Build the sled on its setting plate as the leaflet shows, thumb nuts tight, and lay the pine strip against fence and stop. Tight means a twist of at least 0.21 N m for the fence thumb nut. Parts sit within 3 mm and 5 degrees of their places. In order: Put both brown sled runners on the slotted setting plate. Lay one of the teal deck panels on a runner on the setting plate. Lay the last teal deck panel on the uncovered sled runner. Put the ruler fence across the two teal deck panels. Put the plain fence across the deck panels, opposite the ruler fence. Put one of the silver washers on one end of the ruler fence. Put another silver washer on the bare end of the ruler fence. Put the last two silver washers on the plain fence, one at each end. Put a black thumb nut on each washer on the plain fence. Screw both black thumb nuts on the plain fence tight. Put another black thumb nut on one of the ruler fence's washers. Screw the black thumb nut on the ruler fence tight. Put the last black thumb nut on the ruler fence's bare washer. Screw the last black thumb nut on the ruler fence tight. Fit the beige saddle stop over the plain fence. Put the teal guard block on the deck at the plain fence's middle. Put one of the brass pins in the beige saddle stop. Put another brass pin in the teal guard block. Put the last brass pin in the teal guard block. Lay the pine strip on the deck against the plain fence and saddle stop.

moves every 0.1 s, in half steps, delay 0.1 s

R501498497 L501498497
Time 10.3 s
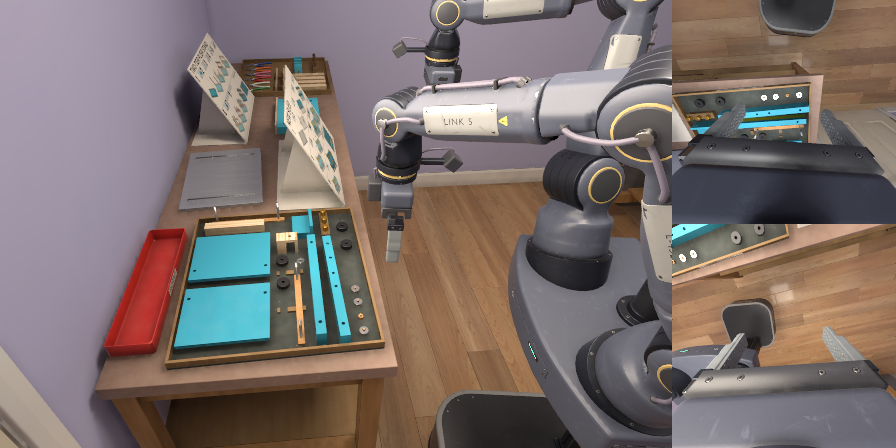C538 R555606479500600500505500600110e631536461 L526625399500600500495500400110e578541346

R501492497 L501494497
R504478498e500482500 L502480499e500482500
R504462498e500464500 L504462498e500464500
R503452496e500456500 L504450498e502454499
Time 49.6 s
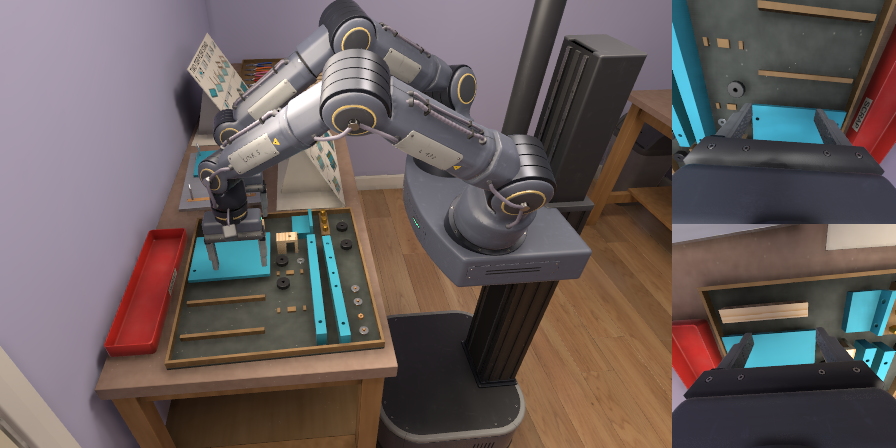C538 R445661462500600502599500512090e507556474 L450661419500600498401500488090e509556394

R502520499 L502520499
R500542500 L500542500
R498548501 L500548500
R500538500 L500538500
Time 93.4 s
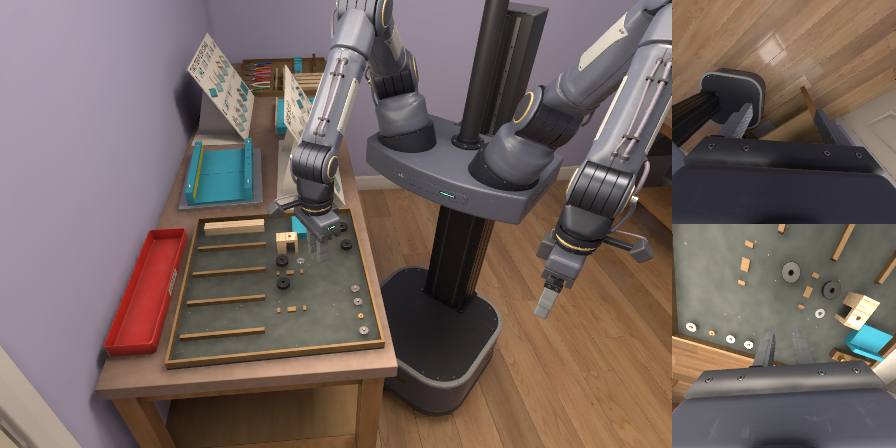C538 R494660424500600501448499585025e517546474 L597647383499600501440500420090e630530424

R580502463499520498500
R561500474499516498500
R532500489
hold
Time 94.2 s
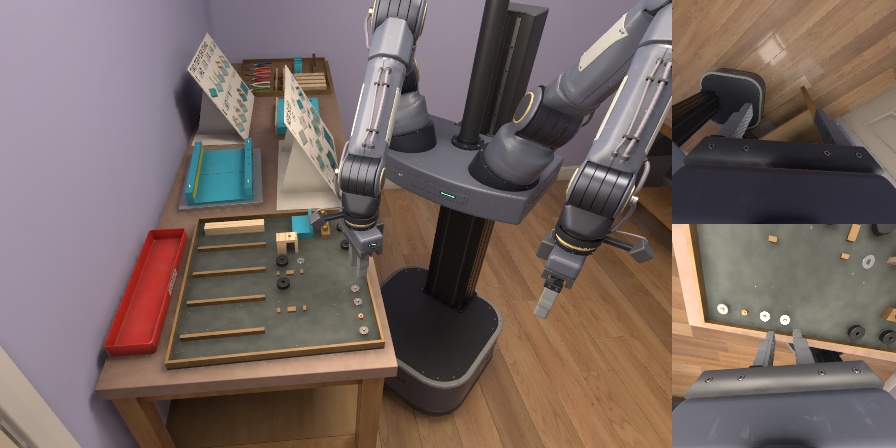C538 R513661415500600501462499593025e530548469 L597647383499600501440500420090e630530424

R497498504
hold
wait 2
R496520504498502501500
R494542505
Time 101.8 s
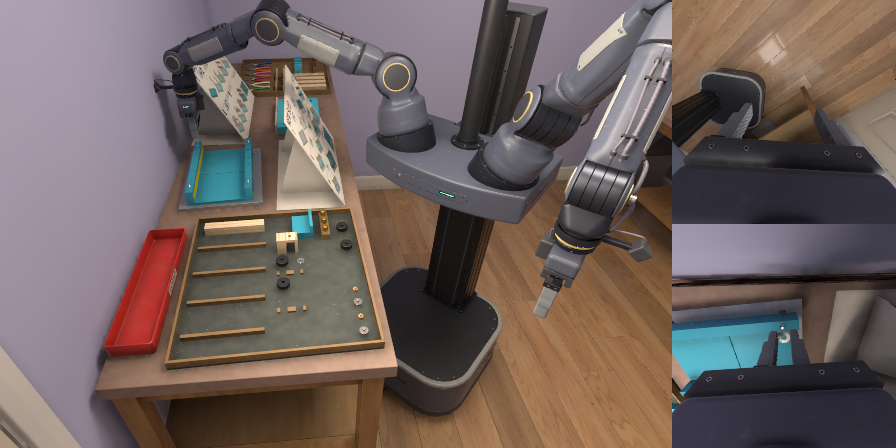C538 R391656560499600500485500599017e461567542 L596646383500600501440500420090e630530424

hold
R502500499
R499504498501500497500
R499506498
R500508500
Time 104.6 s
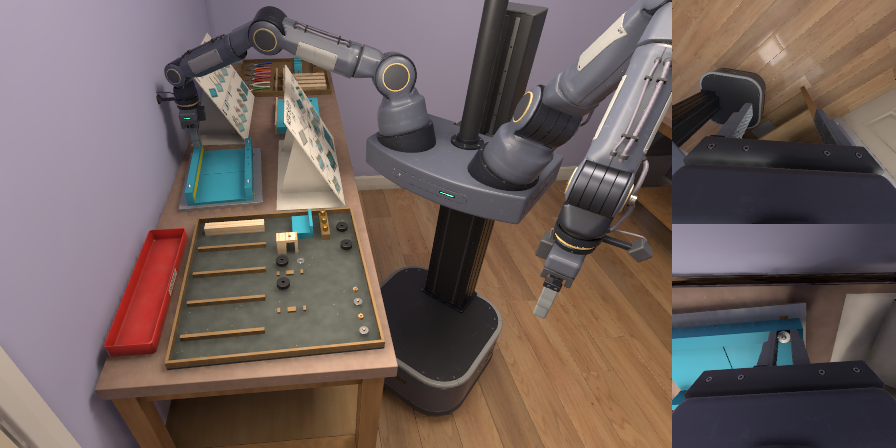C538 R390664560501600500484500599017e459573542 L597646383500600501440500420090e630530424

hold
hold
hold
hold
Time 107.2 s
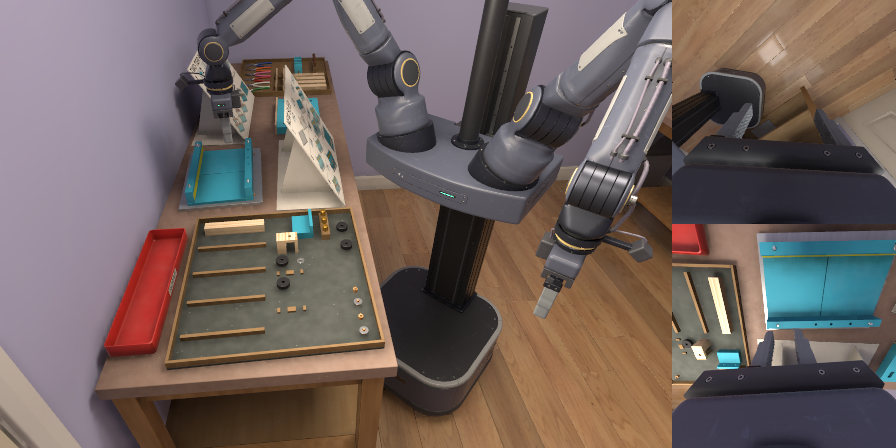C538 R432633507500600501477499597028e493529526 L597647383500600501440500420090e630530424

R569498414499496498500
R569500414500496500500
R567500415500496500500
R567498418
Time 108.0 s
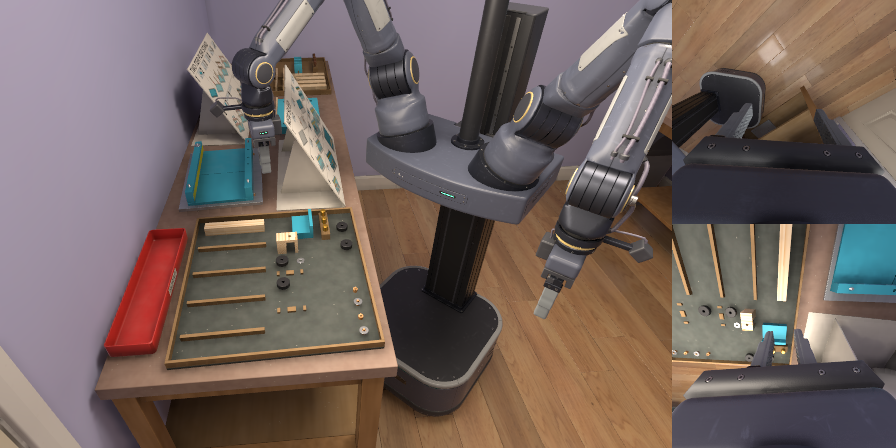C538 R461633470500600500473500596028e504525514 L597647383499600501440500420090e630530424

R567498415500496500500
R567498415
R569500414499496498500
R569500414497496499500
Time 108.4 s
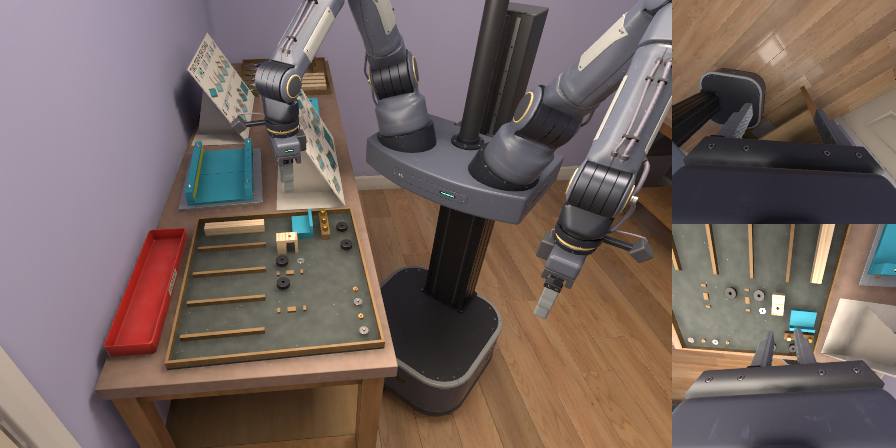C538 R476633451500600501470499595028e510527503 L597647383499600501440500420090e630530424

R567500415498496501500
R567498415
R567498418500496500500
R567500418
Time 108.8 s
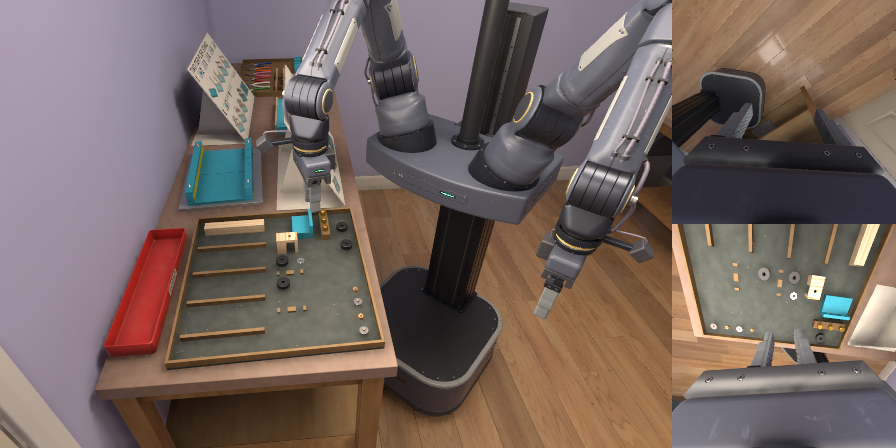C538 R491633432500600501468499595028e516531492 L597647383499600501440500420090e630530424

R566504416499496498500
R565512419497496499500
R557536430
R548562443498498501500
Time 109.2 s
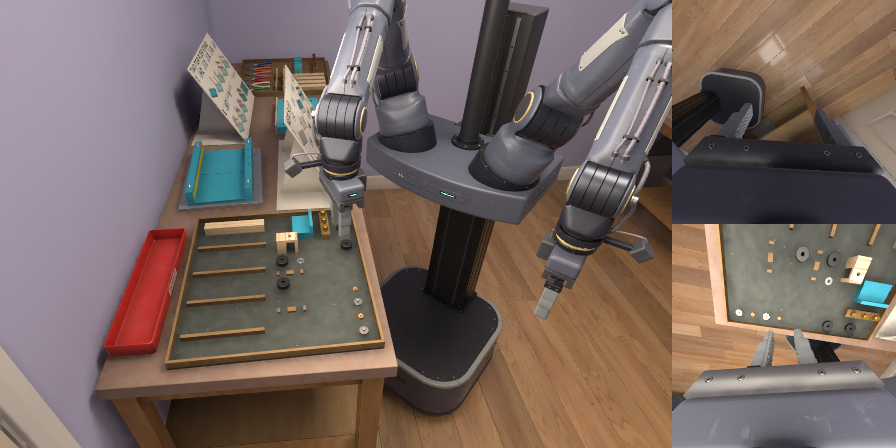C538 R505634414500600501465499594028e523538480 L597647382499600501440500420090e630530424

R529586463500498500500
R514598484
R501588497
R499562503
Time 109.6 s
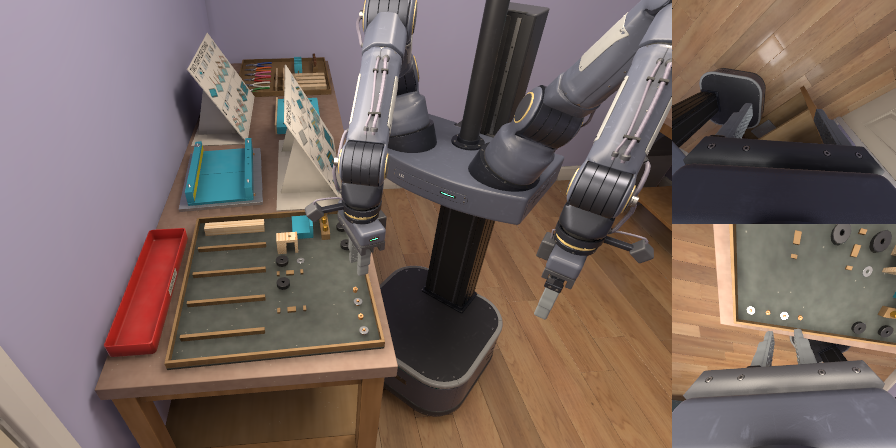C538 R512651404500600501464499593028e526550468 L597647382499600501440500420090e630530424

R499532503
R499510503
hold
hold
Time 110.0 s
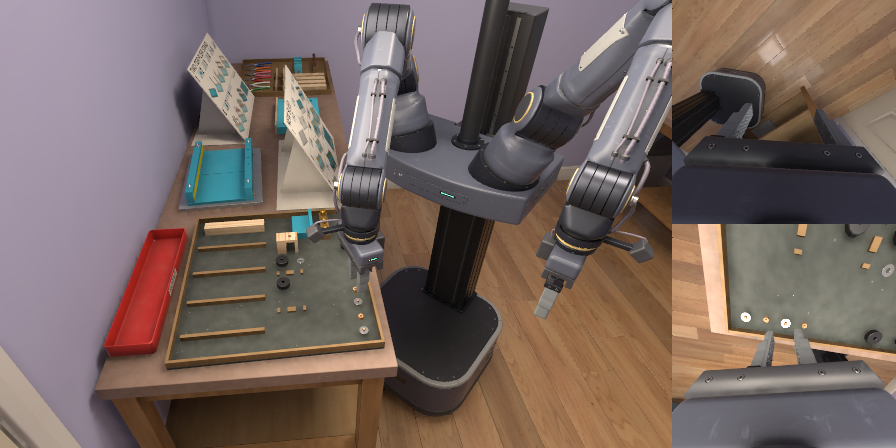C538 R512660404500600501464499593028e526554465 L597647383499600501440500420090e630530424

hold
hold
R498498505
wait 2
R499500503
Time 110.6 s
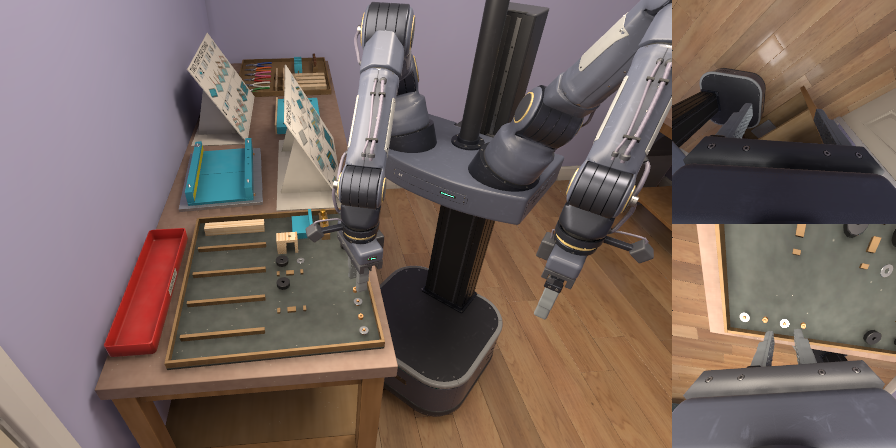C538 R512660405500600501464499593028e525554466 L597647382499600501440500420090e630530424

hold
hold
R503520505
R505540506498498501500
R505550506
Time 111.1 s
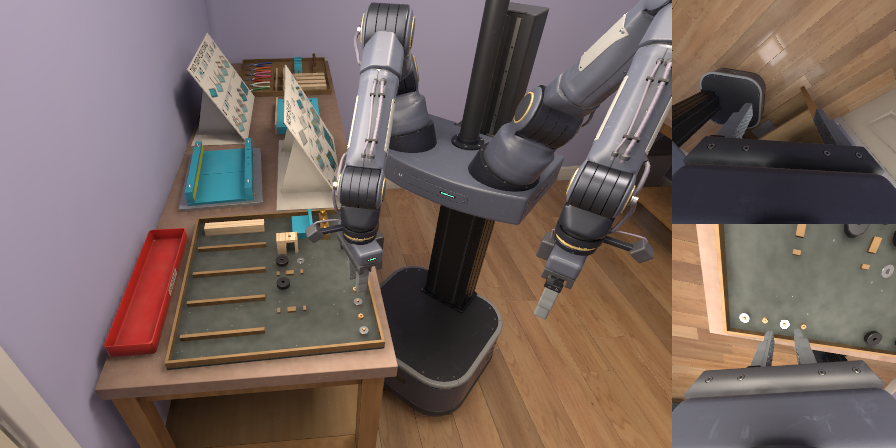C538 R512662405500600501464499593028e525555465 L597647383499600501440500420090e630530424

R502546504
R499538503
R499528503
R501516502
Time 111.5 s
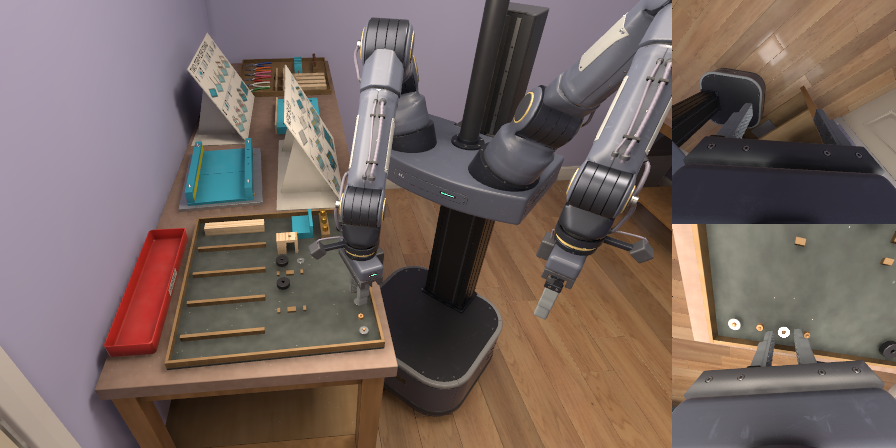C538 R513672405499600500463500593028e525560462 L597647382499600501440500420090e630530424

R501508502
R499504503
R499504503
hold
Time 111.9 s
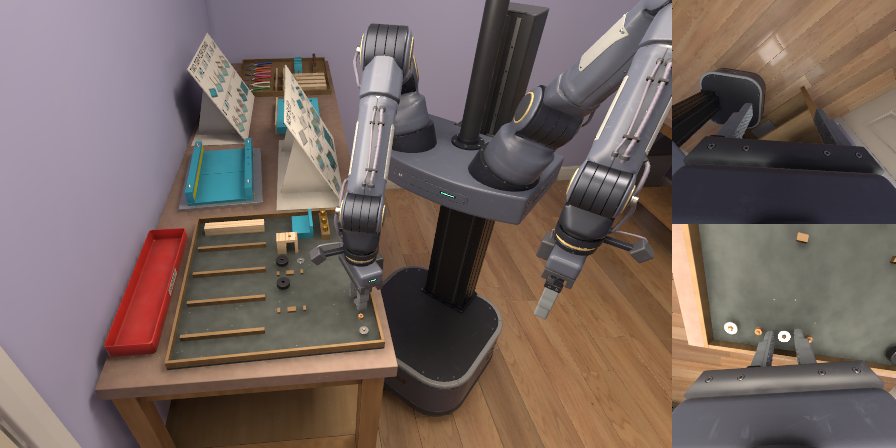C538 R513675405499600500463500593028e525562461 L597647383499600501440500420090e630530424

hold
R501498502499500498484
hold
R499498503
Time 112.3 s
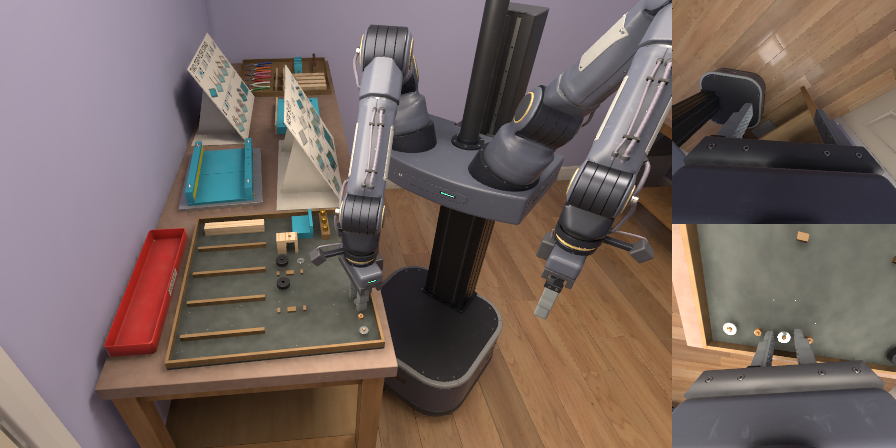C538 R513676405500600500463500593028e525562461 L597647382499600501440500420090e630530424

hold
hold
hold
R499486503
R499474503
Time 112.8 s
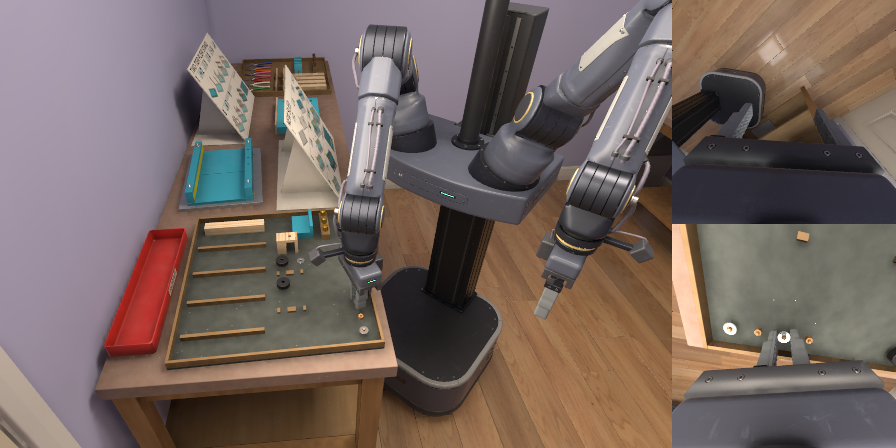C538 R513676405500600500463500593017e524562461 L597647382499600501440500420090e630530424

R498458505
R495446507
R486436516
R471436528500502500500
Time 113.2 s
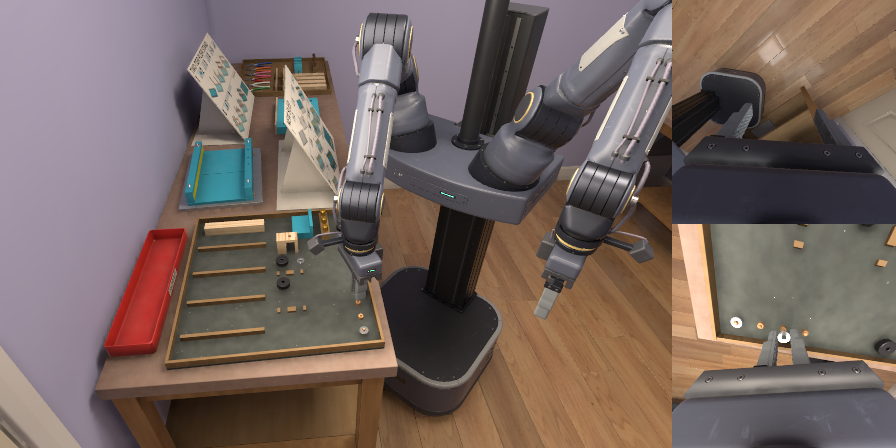C538 R512667406500600500463500593017e525557464 L597647382499600501440500420090e630530424

R452446542500504500500
R434464557500504500500
R427482565500504500500
R421494570500504500500
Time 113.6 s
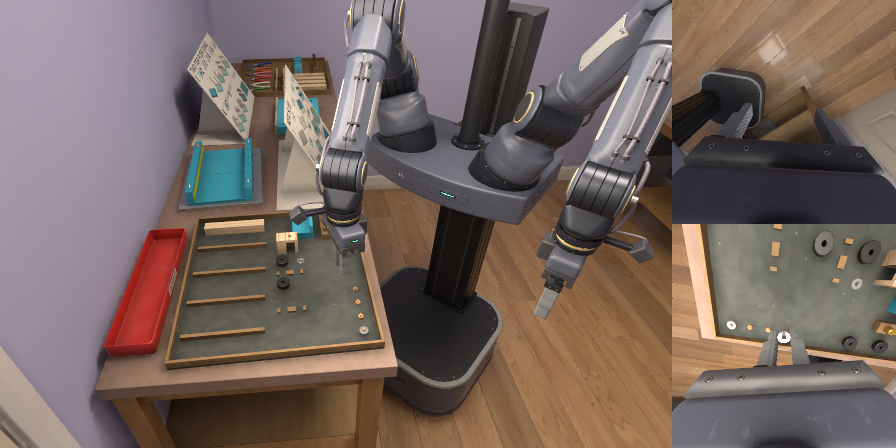C538 R502656414500600499465501594017e520547472 L597647383499600501440500420090e630530424

R419498571503504501500
R420500569501506502500
R419500571500506500500
R419498571500504500500
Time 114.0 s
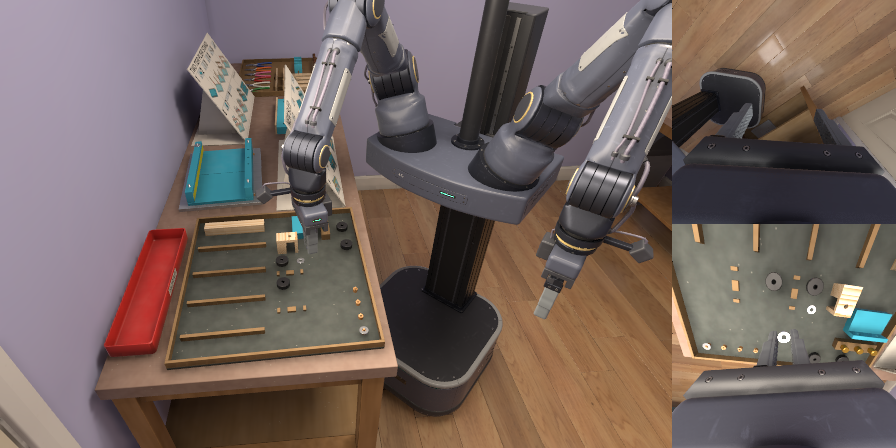C538 R485656428500600500468500595017e510543480 L597647382499600501440500420090e630530424

R417498572500504500500
R421500570500504500500
R421500570500504500500
R421498570500506500500
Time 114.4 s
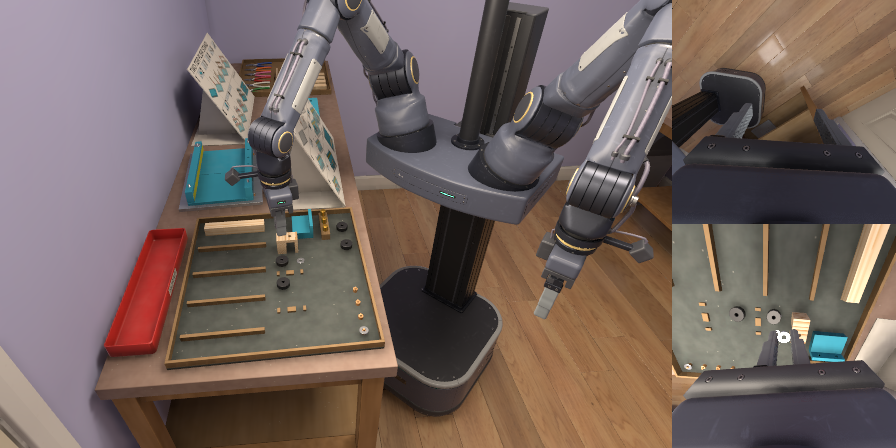C538 R467656443500600500471500596017e500541489 L597647383499600501440500420090e630530424

R421498570
R419500571501504502500
R420500569501506502500
R420498569
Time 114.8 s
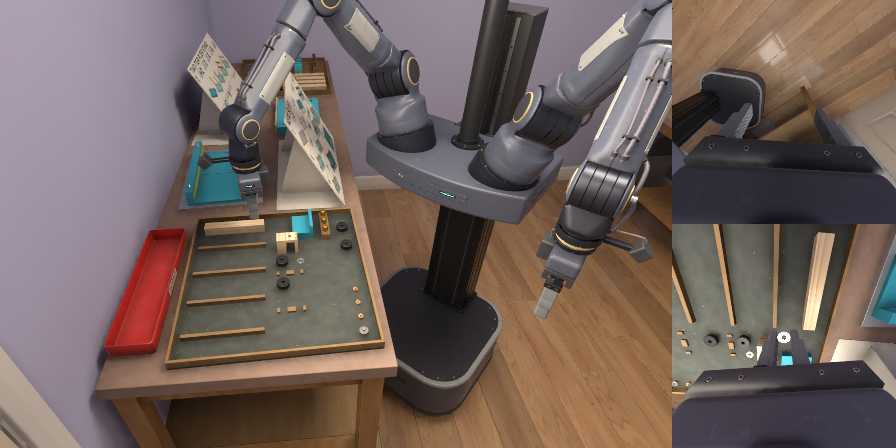C538 R450656458500600500474500597017e490542497 L597647383499600501440500420090e630530424

R420498569500504500500
R421500570500506500500
R421500570
R422500568500504500500
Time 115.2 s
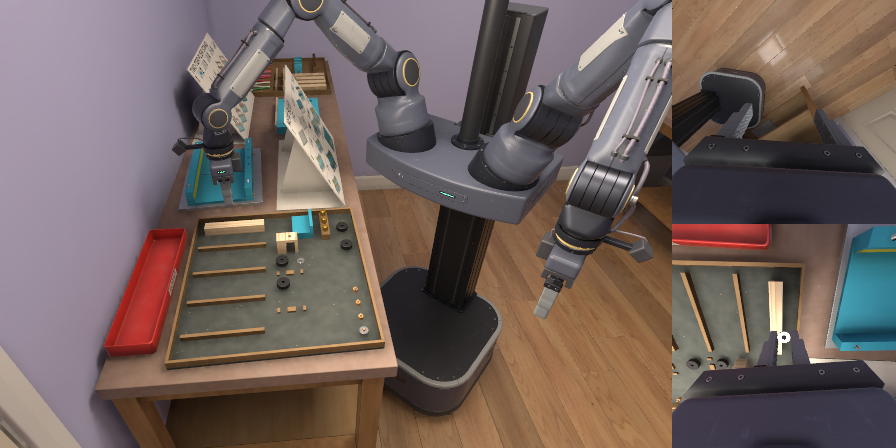C538 R432656473500600500478500598017e482546505 L597647383499600501440500420090e630530424

R422498568500506500500
R423498569
R422500568499504503500
R424500567499504503500
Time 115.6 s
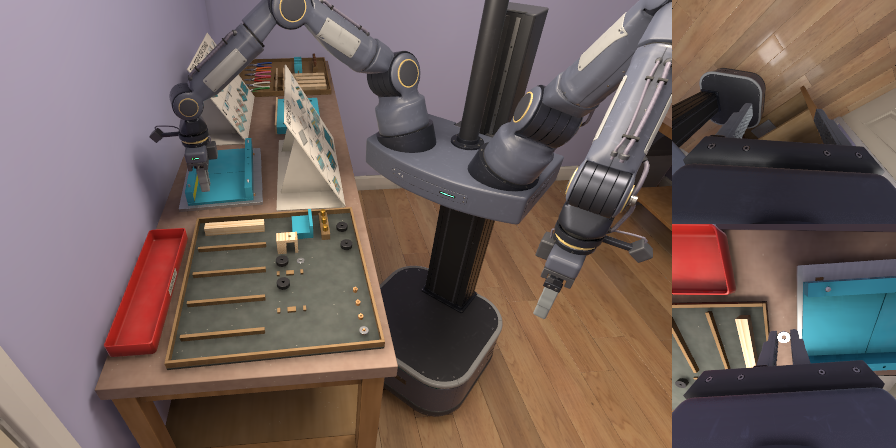C538 R414656488501600500481500598017e474552512 L597647383499600501440500420090e630530424

R436500556500504500500
R455498540
R478498522501502502500
R495498507
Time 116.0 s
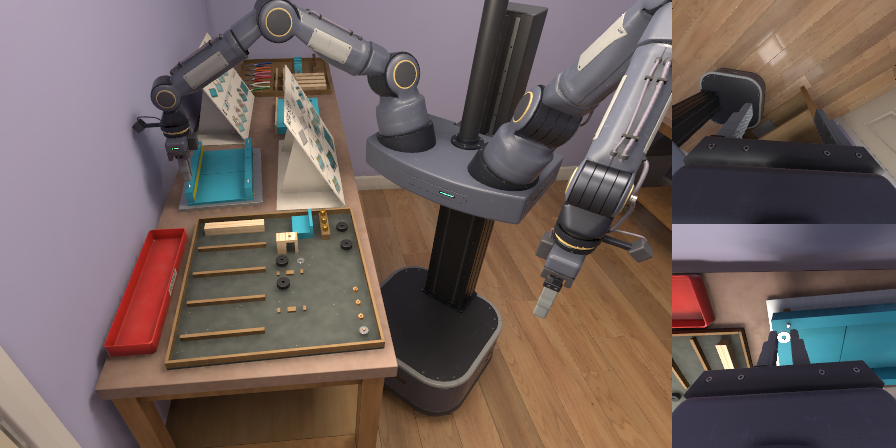C538 R400656500501600500484500599017e467560517 L597646383499600501440500420090e630530424

hold
hold
hold
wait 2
R504498498
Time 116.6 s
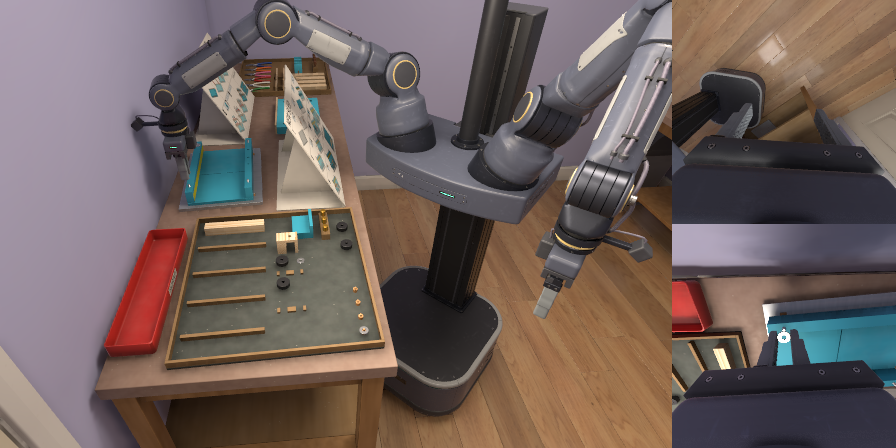C538 R399656500500600500485500599017e467560517 L597646383499600501440500420090e630530424

hold
hold
hold
R502500504
R504504503499500498500
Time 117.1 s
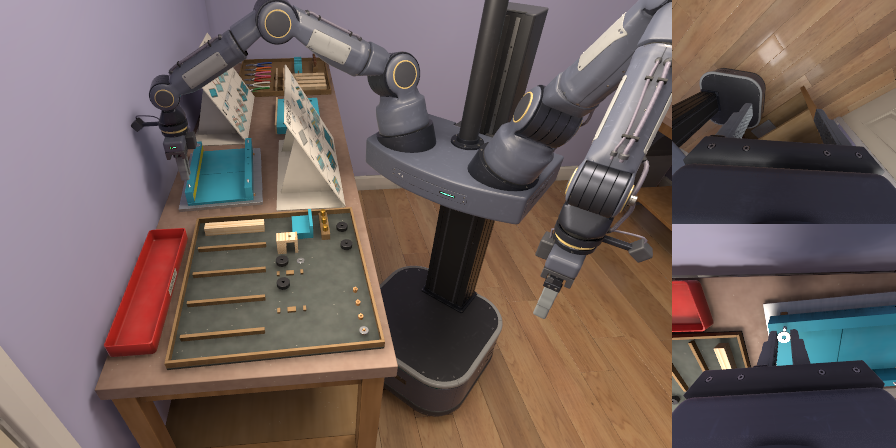C538 R399656500500600500485500599017e467560517 L597646383499600501440500420090e630530424

R504508503
R504510503
R504510503
R503508501
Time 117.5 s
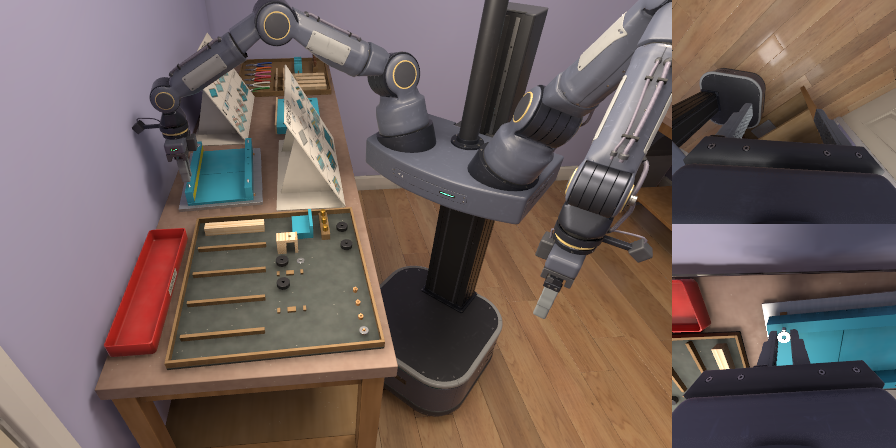C538 R400658500501600500485500599017e466561517 L597646383499600501440500420090e630530424

R501508502
R501508502
R503508501
R503508501
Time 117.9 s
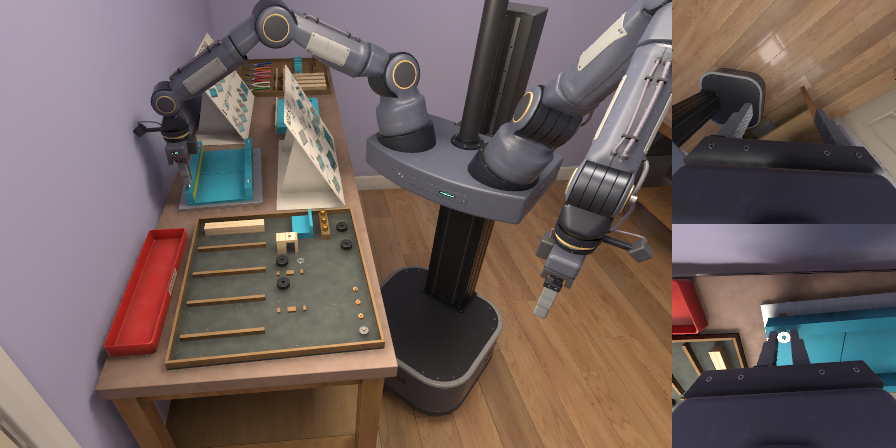C538 R400660501501600500485500599017e466562517 L597646383499600501440500420090e630530424

R503508501
R501510502
R501510502
R503508501
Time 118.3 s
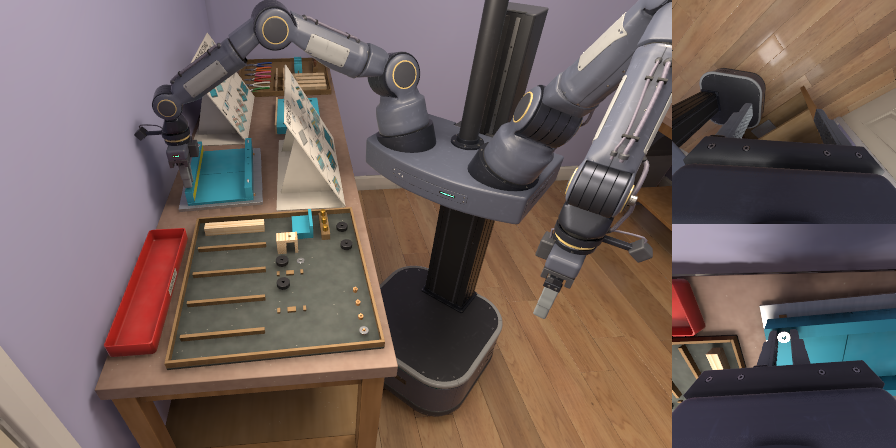C538 R400663501501600500485500599017e465564517 L597646383499600501440500420090e630530424

R502508499
R503510501
hold
R501498502
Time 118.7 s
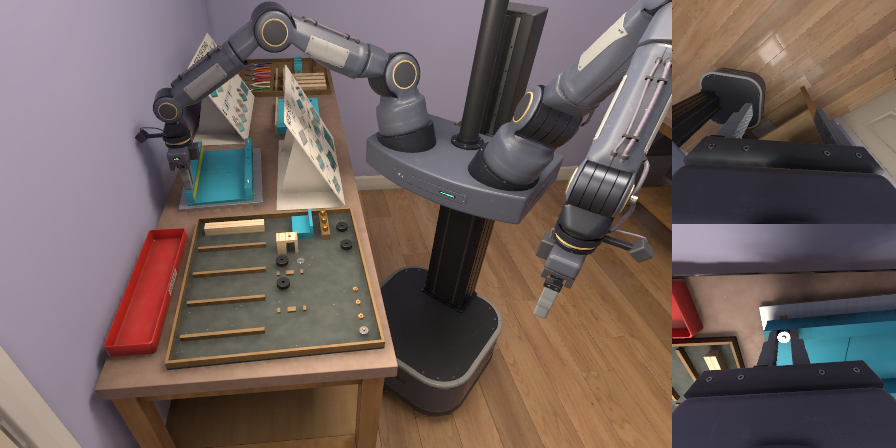C538 R400664500500600500485500599017e465565517 L597646383499600501440500420090e630530424

hold
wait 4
R501498502500500500515
R501500502500500500511
R503500501
